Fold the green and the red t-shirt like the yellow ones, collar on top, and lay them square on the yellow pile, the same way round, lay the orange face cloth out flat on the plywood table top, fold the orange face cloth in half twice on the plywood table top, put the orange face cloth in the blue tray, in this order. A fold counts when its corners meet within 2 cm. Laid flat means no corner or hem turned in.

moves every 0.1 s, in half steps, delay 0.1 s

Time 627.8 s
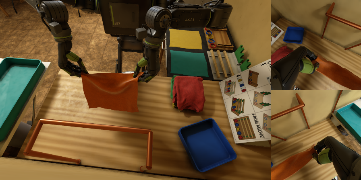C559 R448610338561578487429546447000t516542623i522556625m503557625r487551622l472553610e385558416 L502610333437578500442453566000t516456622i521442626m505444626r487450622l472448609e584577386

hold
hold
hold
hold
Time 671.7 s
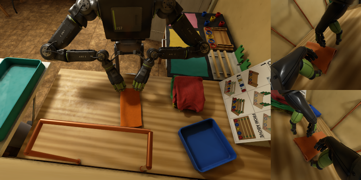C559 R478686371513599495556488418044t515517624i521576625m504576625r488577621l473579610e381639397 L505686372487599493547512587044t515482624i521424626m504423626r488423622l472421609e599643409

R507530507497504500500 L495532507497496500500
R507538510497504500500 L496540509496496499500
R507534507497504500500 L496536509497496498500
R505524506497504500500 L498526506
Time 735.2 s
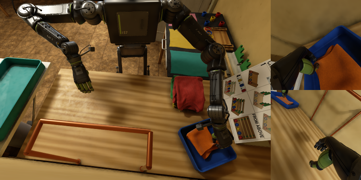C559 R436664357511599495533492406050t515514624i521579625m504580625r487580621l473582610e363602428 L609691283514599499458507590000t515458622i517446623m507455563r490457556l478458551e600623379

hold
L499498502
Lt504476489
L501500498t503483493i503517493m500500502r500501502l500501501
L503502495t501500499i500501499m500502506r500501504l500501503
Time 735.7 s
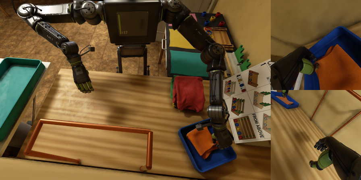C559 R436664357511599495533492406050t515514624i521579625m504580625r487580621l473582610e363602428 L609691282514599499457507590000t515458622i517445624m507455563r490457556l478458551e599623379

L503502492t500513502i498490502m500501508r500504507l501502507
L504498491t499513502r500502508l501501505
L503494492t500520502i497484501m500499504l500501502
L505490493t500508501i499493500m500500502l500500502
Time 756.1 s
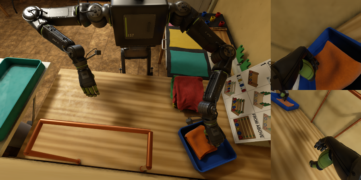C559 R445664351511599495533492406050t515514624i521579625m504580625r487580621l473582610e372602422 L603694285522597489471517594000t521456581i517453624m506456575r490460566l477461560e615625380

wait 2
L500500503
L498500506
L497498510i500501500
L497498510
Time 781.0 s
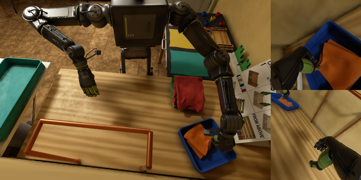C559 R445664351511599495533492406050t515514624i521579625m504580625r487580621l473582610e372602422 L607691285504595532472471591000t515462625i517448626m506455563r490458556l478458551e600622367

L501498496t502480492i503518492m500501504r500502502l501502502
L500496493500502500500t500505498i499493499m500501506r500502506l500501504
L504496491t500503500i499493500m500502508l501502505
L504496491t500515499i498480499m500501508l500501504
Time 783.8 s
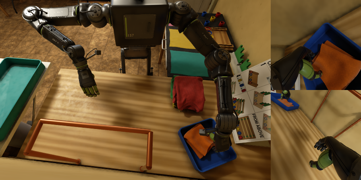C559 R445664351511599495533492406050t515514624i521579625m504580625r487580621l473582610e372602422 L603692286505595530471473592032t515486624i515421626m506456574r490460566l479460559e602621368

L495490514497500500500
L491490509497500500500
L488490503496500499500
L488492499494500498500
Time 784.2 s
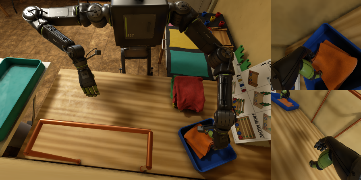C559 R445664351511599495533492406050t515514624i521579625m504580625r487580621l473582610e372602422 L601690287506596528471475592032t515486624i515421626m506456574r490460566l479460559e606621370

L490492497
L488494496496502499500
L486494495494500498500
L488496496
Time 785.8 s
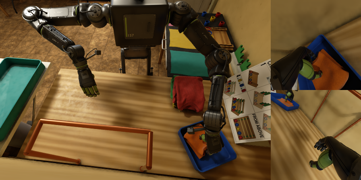C559 R445664351511599495533492406050t515514624i521579625m504580625r487580621l473582610e372602422 L592689280509598516470487595032t515486624i515421626m506456574r490460566l479460559e602621368

hold
hold
hold
L505498496498500499500
L510496490t500499500i500501500
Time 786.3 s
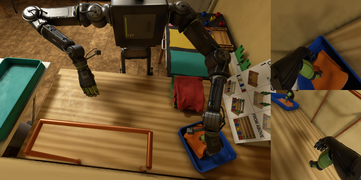C559 R445664351511599495533492406050t515514624i521579625m504580625r487580621l473582610e372602422 L592689279510598515470488595032t515486624i515421626m506456574r490460566l479460559e601621367

L517490487497502498500
L526486491t500496500i500504500
L532484500496500499500t500494499i500506499
L534482507t500496500i500505500
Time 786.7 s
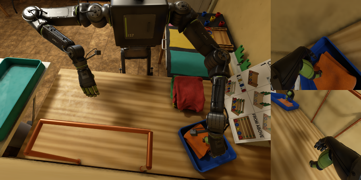C559 R445664351511599495533492406050t515514624i521579625m504580625r487580621l473582610e372602422 L597687277511599513471490595027t515482624i515424626m506456574r490460566l479460559e602621368

L536486511497498500500t500496500i500505499
L533492512497498500500t500490499i501511498m500500497r500500498l500500498
L535498513498494499500t500499500i500503500m500500501r500500501l500501500
L534502514498488499500t501493499i501508499m500500499r500500499l500500499
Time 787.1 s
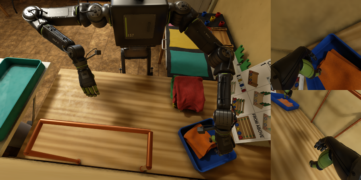C559 R445664351511599495533492406050t515514624i521579625m504580625r487580621l473582610e372602422 L605685279511599512468492595015t515475623i516433624m506456572r490460565l479461558e607620371

L528504515497486500500t500503501i500496501m500500502r500500501l500500501
L524504515497486500500t500496500i500503500m500500499r500500499e511496508
L520504514497486500500t499503501i499496501m500500501r500500501
L515504513497486500500t499500500i500499500
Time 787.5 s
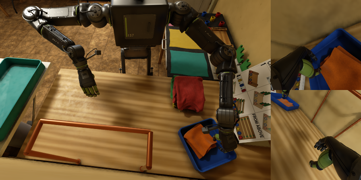C559 R445664351511599495533492406050t515514624i521579625m504580625r487580621l473582610e372602422 L610686281509599511459494591015t515474624i515433625m506457573r490460565l478461559e609620373

L515508513498486499500t500502500i500498500
L515510510500486500500
L510508510500490500500
L506504509499492502500
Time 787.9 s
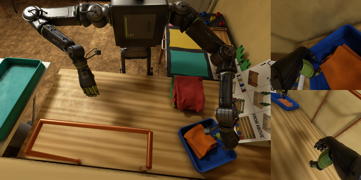C559 R445664351511599495533492406050t515514624i521579625m504580625r487580621l473582610e372602422 L613689284508599511450495586017t515476624i516431625m506456574r490460566l478461559e610621374

hold
hold
hold
L499502502500498500500
L496508502500496500500
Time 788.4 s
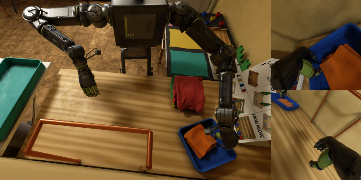C559 R445664351511599495533492406050t515514624i521579625m504580625r487580621l473582610e372602422 L613689284507599511448495585017t515476624i516431625m506456574r490460566l478461559e610621374

L496512502498494499500
L496510502498492499500
L498508503500494500500
L498508503500496500500
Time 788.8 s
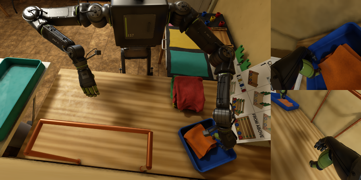C559 R445664351511599495533492406050t515514624i521579625m504580625r487580621l473582610e372602422 L612692284507599511444495583017t515476624i516431625m506456574r490460566l478461559e609623373

L498504503500496500500
hold
hold
hold
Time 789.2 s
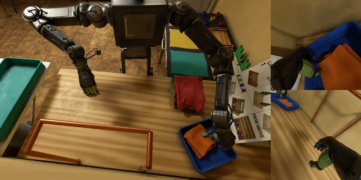C559 R445664351511599495533492406050t515514624i521579625m504580625r487580621l473582610e372602422 L612693284507599511442495582017t515476624i516431625m506456574r490460566l478461559e608623373

hold
L502500501
L502504501
L499504502
L499502502
L500502503
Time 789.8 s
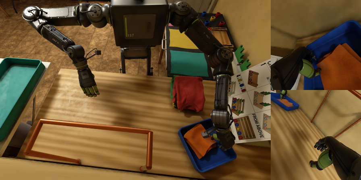C559 R445664351511599495533492406050t515514624i521579625m504580625r487580621l473582610e372602422 L612694284507599511442495582017t515476624i516431625m506456574r490460566l478461559e608624372

L500504503
L500504503
L500504503t500499500
L502504501t500495499i500504499m500500499r500500499l501500499
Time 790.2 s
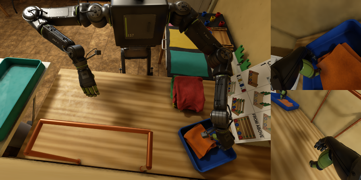C559 R445664351511599495533492406050t515514624i521579625m504580625r487580621l473582610e372602422 L612695284507599511442495582017t515476624i516431625m506456574r490460566l478461559e607624372

L502504501t501491499i501508499m500500497r500500497l501500497
hold
L500498503m500500497r500500497
Lt500496499m500500497r500500497l500500498
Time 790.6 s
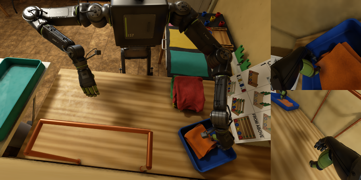C559 R445664351511599495533492406050t515514624i521579625m504580625r487580621l473582610e372602422 L612695284507599511443495582007t515469623i517438624m506456571r490460563l479461557e607624372

L502498501t500496499i499503499m500500497l500500498
Lm500500497r500500497l500499498
Lm500500497r500499497l501499498
Lt500497500i500502500m500500497l501499498
Li500501500m500500497r500499498l500499498
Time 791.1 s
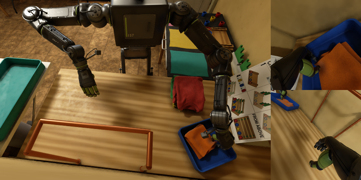C559 R445664351511599495533492406050t515514624i521579625m504580625r487580621l473582610e372602422 L612695284507599511442495582004t515467623i516440623m507456567r490459559l479460554e607624372

L500498503500502500500m500499498
Lt501494499i501504499m500499500r500499499
Lt502486496i502513496r500499500l500500501
L500498503t503477491i504521491l501500500
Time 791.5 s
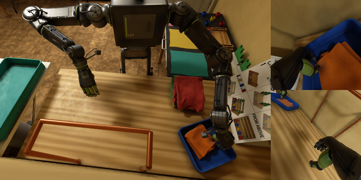C559 R445664351511599495533492406050t515514624i521579625m504580625r487580621l473582610e372602422 L612695284507599511443495582002t515465623i516441624m507455565r490459558l478459552e607624372

Lt503476490i504523490m500500499r500499499l500500499
L498496503t503476489m500500498
Li501522489r499499498
Lt503476489i503523489
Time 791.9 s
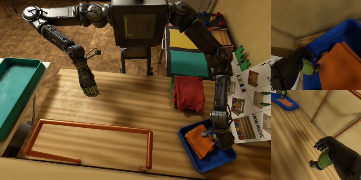C559 R445664351511599495533492406050t515514624i521579625m504580625r487580621l473582610e372602422 L611695285507599511443495582000t515461622i517445623m507455564r490458557l478459552e608624373

L500498503l500499499
Lt503475489
Li504524488
Lt503474488
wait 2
L500498503
L500494503
L502492501
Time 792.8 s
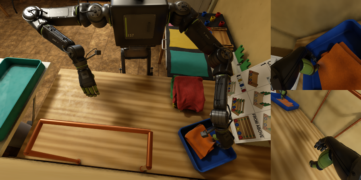C559 R445664351511599495533492406050t515514624i521579625m504580625r487580621l473582610e372602422 L611694285507599511443495582000t515461623i516445624m507455563r489457556l478458551e608624373

L502490501i505525488
L502488501
L503486500500498500500t504473488
L501488498i505525487
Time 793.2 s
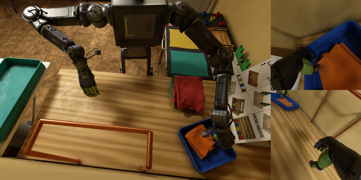C559 R445664351511599495533492406050t515514624i521579625m504580625r487580621l473582610e372602422 L612693285507599511443495582000t515462623i516446624m507455563r489457556l478458551e608623373

L500490500t504472487
Lt504472487i505526487
hold
hold
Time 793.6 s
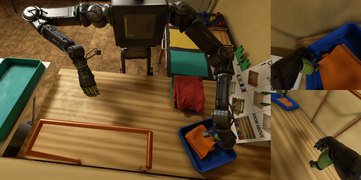C559 R445664351511599495533492406050t515514624i521579625m504580625r487580621l473582610e372602422 L612691284507599511442495582000t515462623i517446624m507455563r489457556l478458551e608623373

Lt504471486i505526486
hold
L500498500
L498498499500502500500
L498498496500506500500
L496498495500506500500
L496500495500506500500
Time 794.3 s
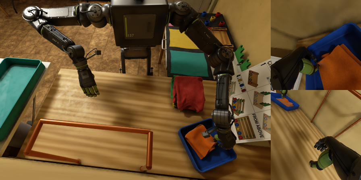C559 R445664351511599495533492406050t515514624i521579625m504580625r487580621l473582610e372602422 L611691283508599511445495583000t515462623i517446624m507455563r489457556l478458551e608623372

L496500495500506500500
L498500496500506500500
L498498496500508500500
L498498496
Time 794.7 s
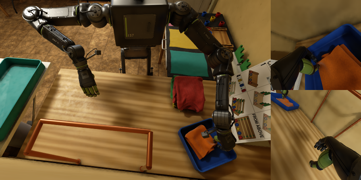C559 R445664351511599495533492406050t515514624i521579625m504580625r487580621l473582610e372602422 L611692282508599511448495586000t515462623i517446624m507455563r489457556l478458551e607623371

L498498496499504502500
L497498498499504502500
L500498500500502500500
L500498503
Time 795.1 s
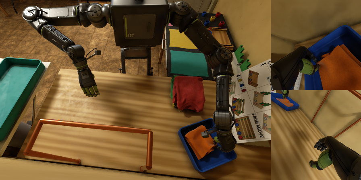C559 R445664351511599495533492406050t515514624i521579625m504580625r487580621l473582610e372602422 L610692281508599511451494587000t515462623i517446624m507455563r489457556l478458551e606623371

hold
hold
L500500503
L501502506t504471487
Lt503479491i504519491m500500502r500500502l501501502
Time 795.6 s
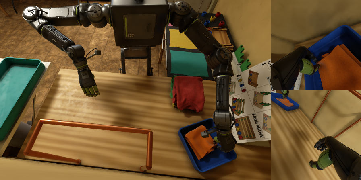C559 R445664351511599495533492406050t515514624i521579625m504580625r487580621l473582610e372602422 L610692281508599511451494587000t515462624i517446624m507455563r489457556l478458551e606623371

L499500504t501495498i501503498m500500504r500501504
L500500503t500514501i499485501m499501509r501503507l501503506
L503498500t500508501i499491501r500502507l501502507
L501496498500502500500t500519501i498481501r500501505
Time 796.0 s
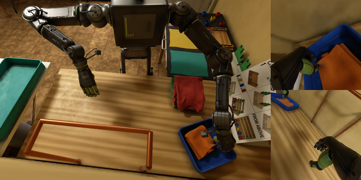C559 R445664351511599495533492406050t515514624i521579625m504580625r487580621l473582610e372602422 L610693281508599511451494587003t515466624i516439625m506456569r490459561l479460555e606624371

L501496498t500506500i499494500m500500502r500500502
L500496500500502500500t500509500i499492500m500500502r500500502
L500496500t500502500i500498500l500500501
L500496500500502503500t500504500i500497500
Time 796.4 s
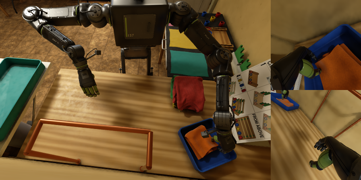C559 R445664351511599495533492406050t515514624i521579625m504580625r487580621l473582610e372602422 L610692281508599511453494588021t515478624i515428625m506457573r490460565l479461559e606623371

hold
L502496501500502500500
L502496501500502500500
hold
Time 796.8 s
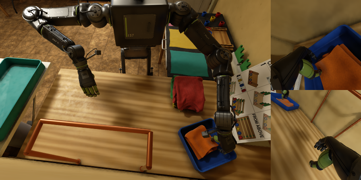C559 R445664351511599495533492406050t515514624i521579625m504580625r487580621l473582610e372602422 L610692280508599511454493589024t515481624i515426625m506456574r490460566l479461560e606623371

L502498501
hold
hold
L498492499503504500500t500502500i500498500
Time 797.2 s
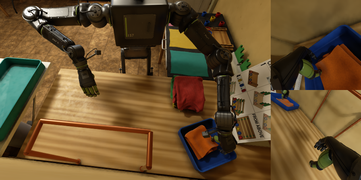C559 R445664351511599495533492406050t515514624i521579625m504580625r487580621l473582610e372602422 L611692280507599511454493589025t515481624i515426625m506456574r490460566l479461560e606623371

L498488496503508500500t500504500i500496500
L494484491503510500500
L493486490506510499500t500503500i500497500
L487488491507510500500
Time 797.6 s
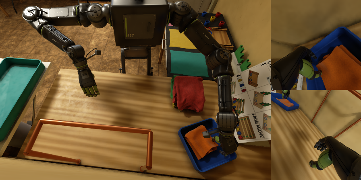C559 R445664351511599495533492406050t515514624i521579625m504580625r487580621l473582610e372602422 L609690278509599514460490591030t515484624i515422625m506456574r490460566l479461560e603622369

L489492492506512502500
L486496492506512502500
L485500494506510502500
L483502496506508502500
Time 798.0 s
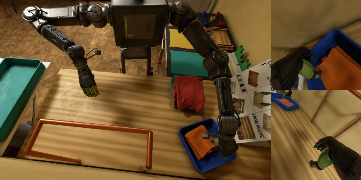C559 R445664351511599495533492406050t515514624i521579625m504580625r487580621l473582610e372602422 L606689276509598519468485594031t514485624i515421625m506456574r490460566l479461560e598622365

L487504498503506502500
L493502500502504501500
hold
hold
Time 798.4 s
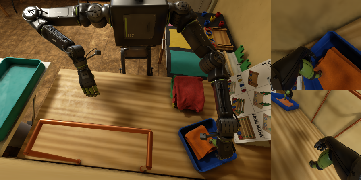C559 R445664351511599495533492406050t515514624i521579625m504580625r487580621l473582610e372602422 L604690276509598520471483594031t514485624i515421625m506456574r490460566l479461560e594622364

hold
hold
Rt500498500i500502500m500501500r500502500l500501500 L498480506497500500500t501502500i500499500
Rt500494500i500506500m500505500r500506500l500505500 L493460510494500498500t501505500i500495500
Rl500505500 L485438514488500496500
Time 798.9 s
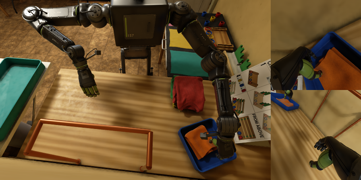C559 R445664350511599495533492406054t514513624i521581625m504581625r487582621l472584610e372602422 L604686276509598518471485595033t515487624i515420625m506456574r490460566l479461560e599621366

Rm500505500l500504500 L476426517485500497500t500505500i500495500e558464532
Rt501493500i500507500m500507500r500507500l501504499 L469420522486504500500t500508500i500492500
Rt501495500i500505500m500505500r500505500l500503499 L461424526486508502500t500505500i500495500
Rt500490500i500510500m500509500r500510500l500508497 L451436534488510503500t500511500i500490500
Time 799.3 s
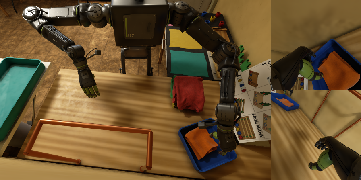C559 R445664351511599495533492406069t515505624i521589626m504589626r487590622l473590609e372602422 L597670280511599506474497596045t515494624i515411626m506456574r490460566l479461560e612614373

Rt500495500i500505500m500505500r500505500l499505498 L442446540489512502500t500506500i500495500
Rt500490500i500509500m500510500r500509500l500508497 L440458546490512503500t500510500i500490500
Rt500494500i500505500m500506500r500505500l500505498 L438466552493510503500i500494500
Rt500492499i500507499m500508499r500508500l500507497 L439474557496510502500t500508499i500493499
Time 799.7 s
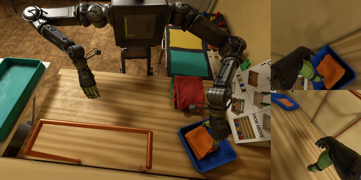C559 R445664351511599495533492406089t515495625i521599626m504598626r487599622l472598605e372602422 L584661289509600498482504598061t515505625i515400626m506456574r490460566l479461560e618612379

Rt500494499i500505499m500506500r500506500l500505497 L439478557496510502500t500506499i500495499
Rt500495499i500505499m500506500r500506500l500504498 L439480557498508503500t500505499
Rt500496499i500504499m500504500r500504500l500504498 L440480556498508503500t500504499i500496499e509492509
L440480556498510503500e503488502
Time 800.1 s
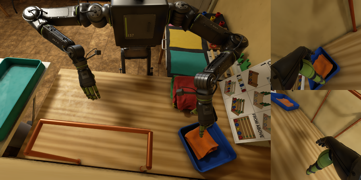C559 R445664351511599495533492406096t515489623i521605624m504605625r487606622l472603603e372602422 L571656302507600494488507599070t515511623i515397625m506456574r490460566l479461560e621611382

L439482555498510503500
L434486554498510503500
L431488552498510503500
L431490552498510503500
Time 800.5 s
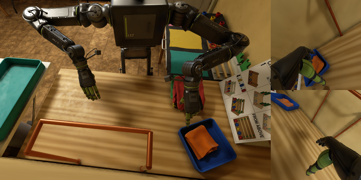C559 R445664351511599495533492406096t515488623i522606624m504606625r487607622l472604602e372602422 L557653313505599491496510599072t515512623i515394624m506456574r490460566l479461560e620610381

L431492552498510503500
L431492549497510505500
L432492547497510505500
L433494546498510503500e468500470
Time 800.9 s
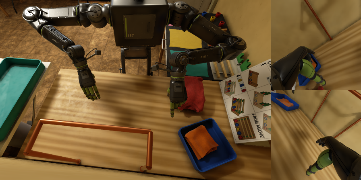C559 R445664351511599495533492406096t515488623i522606624m504606625r487607622l472604602e372602422 L541651324501599488503512599072t515512623i515394624m506456574r490460566l479461560e616612376

L433496546499512502500e464498467
L443496538499510502500
L459498527499506502500
L480498515
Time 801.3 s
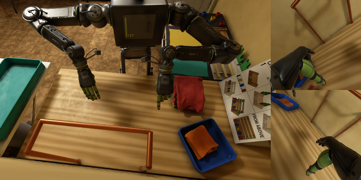C559 R445664351511599495533492406096t515488623i522606624m504606625r487607622l472604602e372602422 L529651331499599486509514599072t515512623i515394624m506456574r490460566l479461560e608613370

hold
hold
hold
hold
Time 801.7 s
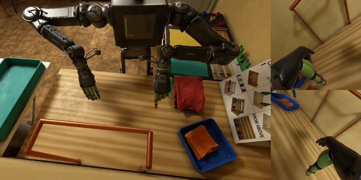C559 R445664351511599495533492406096t515488623i522606624m504606625r487607622l472604602e372602422 L528651332499599486509514599072t515512623i515394624m506456574r490460566l479461560e608613370

hold
R502498501
hold
hold
